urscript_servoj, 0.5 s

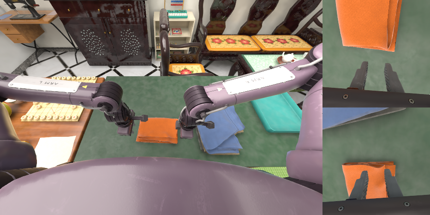R joints 102 31 -115 132 -70 -11 100, 324 -99 873, 11 0 -99, -99 2 -11, 30. L joints 98 49 -113 136 -73 -14 82, 328 163 871, 10 -1 -99, -99 3 -10, 30. Torso joints 712. Base. Head 2 58. Camera 124 3 1409, 53 2 -85, 4 -100 0
servoj([1.7769, 0.5331, -2.0083, 2.3119, -1.2230, -0.1960, 1.7480]) # right
rq_move(186) # right
servoj([1.7090, 0.8548, -1.9748, 2.3687, -1.2759, -0.2520, 1.4389]) # left
rq_move(184) # left
set_torso([0.712])
set_base([0.000, 0.000, 0.0000])
set_head([0.0373, 1.0038])

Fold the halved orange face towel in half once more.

servoj([1.7046, 0.4658, -2.0330, 2.2537, -1.1982, -0.2511, 1.7637]) # right
rq_move(175) # right
servoj([1.6417, 0.8080, -2.0100, 2.3451, -1.2196, -0.3504, 1.3242]) # left
rq_move(170) # left
set_base([0.000, 0.000, -0.0001])
set_head([0.0384, 1.0040])
